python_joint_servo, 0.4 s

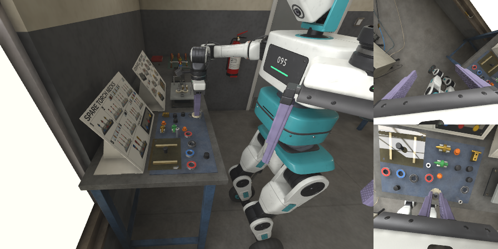R joints 77 42 -74 117 -96 100 77, 394 -155 118, 0 1 -100, -7 -100 -1, 21. L joints 155 78 -119 116 -62 115 -89, 306 378 323, 0 0 -100, 76 -65 0, 128. Torso joints 373. Base. Camera 532 523 542, -11 -80 -59, -99 13 1
right.servo_j([1.340, 0.727, -1.292, 2.036, -1.667, 1.753, 1.350])
right.gripper.move(0.021)
left.servo_j([2.702, 1.358, -2.071, 2.026, -1.085, 2.014, -1.560])
left.gripper.move(0.128)
torso.move(0.373)
base.move(0.000, 0.000, 0.000)

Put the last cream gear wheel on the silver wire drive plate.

right.servo_j([1.356, 0.975, -1.267, 2.010, -1.625, 1.737, 1.087])
right.gripper.move(0.015)
left.servo_j([2.702, 1.359, -2.072, 2.028, -1.086, 2.014, -1.560])
